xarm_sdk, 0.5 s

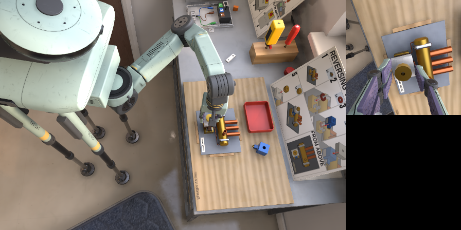R 581 -14 104, 1 1 -100, 100 1 1, 43. Base. Camera 510 -438 1053, -7 39 -92, 98 17 0
arm.set_servo_cartesian([580.7, -13.9, 104.4, 179.6, -0.7, 90.4])
arm.set_gripper_position(305)
base.move(0.0, 0.0, 0.0)

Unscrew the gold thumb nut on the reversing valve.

arm.set_servo_cartesian([580.6, -13.7, 104.5, 179.9, -1.2, 54.5])
base.move(-0.2, 0.0, 0.0)
